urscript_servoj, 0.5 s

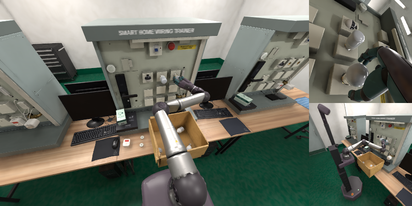R joints -3 83 -84 79 4 -110 17, 709 -205 516, 100 -1 0, 0 93 37, 71, tips 15 4 124, 24 90 125, 6 90 125, -10 40 66, -21 39 60. Torso joints 809. Base. Head -12 43. Camera 25 136 950, 71 -15 -68, -20 -98 0
servoj([-0.0606, 1.4435, -1.4590, 1.3753, 0.0641, -1.9177, 0.2957])
rq_move(67)
set_thumb([0.015, 0.004, 0.124])
set_index([0.024, 0.090, 0.125])
set_middle([0.006, 0.090, 0.125])
set_ring([-0.010, 0.040, 0.066])
set_little([-0.021, 0.039, 0.060])
set_torso([0.809])
set_base([0.000, 0.000, 0.0000])
set_head([-0.2020, 0.7511])

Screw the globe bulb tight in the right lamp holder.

servoj([-0.0617, 1.6685, -2.1161, 1.4083, -0.1436, -1.9216, -0.3243])
rq_move(86)
set_thumb([0.015, 0.011, 0.124])
set_index([0.024, 0.085, 0.125])
set_middle([0.006, 0.084, 0.125])
